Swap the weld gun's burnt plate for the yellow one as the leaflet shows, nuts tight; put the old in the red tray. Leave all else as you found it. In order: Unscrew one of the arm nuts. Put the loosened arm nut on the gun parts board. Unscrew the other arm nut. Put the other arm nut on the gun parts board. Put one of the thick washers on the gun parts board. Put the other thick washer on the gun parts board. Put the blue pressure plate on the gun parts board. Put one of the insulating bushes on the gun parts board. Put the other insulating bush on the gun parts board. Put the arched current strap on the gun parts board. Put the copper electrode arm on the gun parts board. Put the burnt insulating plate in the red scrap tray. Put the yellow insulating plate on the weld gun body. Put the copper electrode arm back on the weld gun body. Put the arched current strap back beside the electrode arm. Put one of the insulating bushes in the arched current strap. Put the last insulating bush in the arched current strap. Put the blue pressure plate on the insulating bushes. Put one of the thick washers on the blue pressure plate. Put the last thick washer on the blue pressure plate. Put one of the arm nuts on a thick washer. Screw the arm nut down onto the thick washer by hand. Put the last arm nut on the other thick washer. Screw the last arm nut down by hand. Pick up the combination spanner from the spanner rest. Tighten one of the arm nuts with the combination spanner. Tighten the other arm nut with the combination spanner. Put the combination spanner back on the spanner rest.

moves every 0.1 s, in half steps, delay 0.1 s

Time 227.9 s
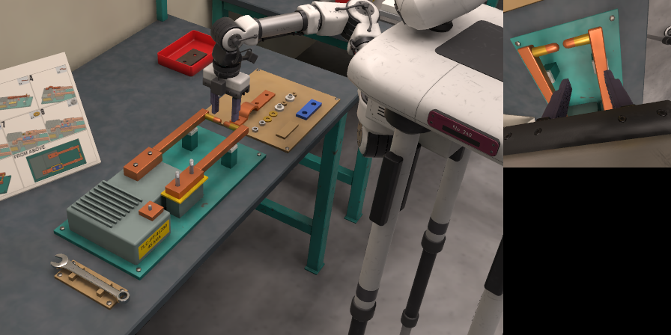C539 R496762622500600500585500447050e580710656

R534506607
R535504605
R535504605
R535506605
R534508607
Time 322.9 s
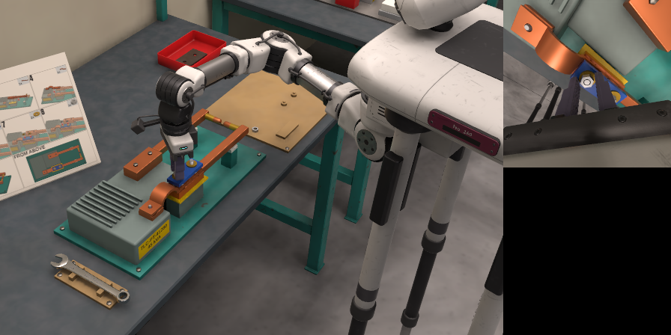C539 R469767566500600500454500589024e525723635

R500500500500470500500
hold
R500500500500508500500
R500500500500550500500
R500500500500594500500
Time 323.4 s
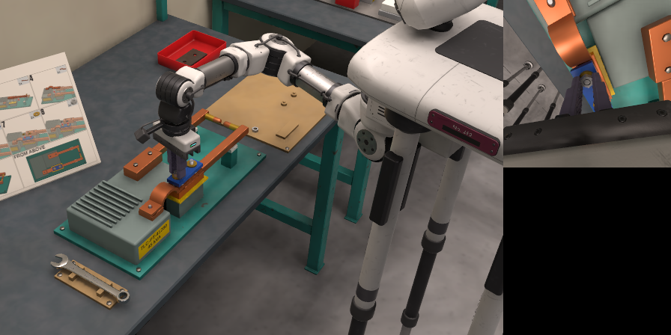C539 R469767566500600500429500570016e524724635

R500500500500618500500
R500500500500622500500
R500500500500622500500
R500500500500622500500
R498500500500622498500
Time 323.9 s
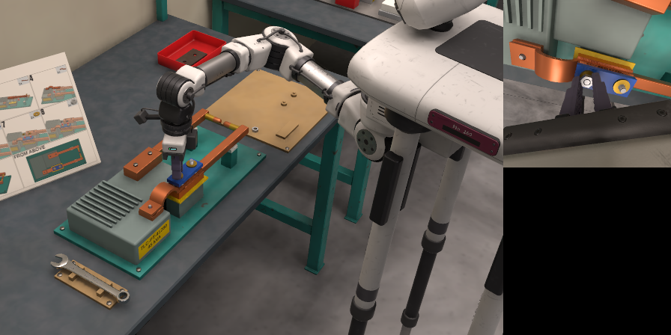C539 R469767566500600500517500599016e526719636

R499500502500622498500
R499500502500622500500
R499500502500624500500e506478499
R499500502500624500500
R499500502500622500500
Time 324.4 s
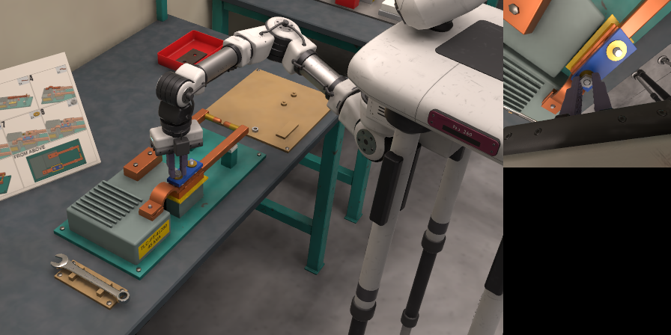C539 R469767565500600499595500530016e527713635

R499500502502622500500
R499500502501622498500
R500500502500622498500e506472492
R500500502500622500500e502498500
R500500502500624500500
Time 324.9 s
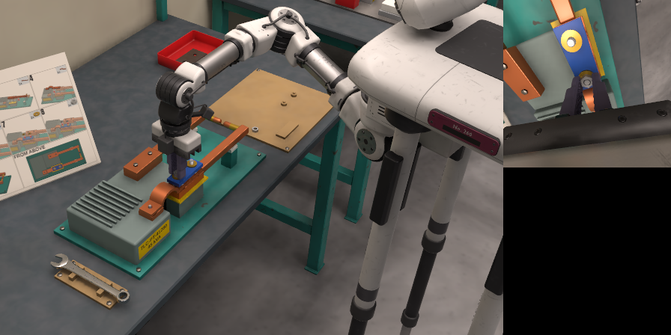C539 R469767565500600500571499430016e529705634

R500500502500624498500e499494496
R500500500500622498500e498504500
R500500500500622498500
R500500500500622498500e498506500
R500500500500622500500e498506500
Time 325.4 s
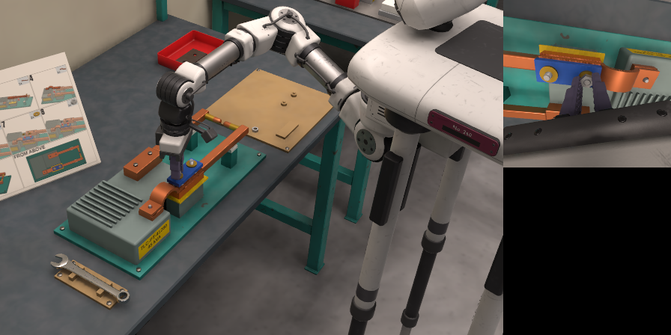C539 R469768566500600500470500405016e529705634

R500500500500622500500e500498500
R500500500500614498510e498504500
R500500500500574498508
R500500500500530500500e499510502
hold
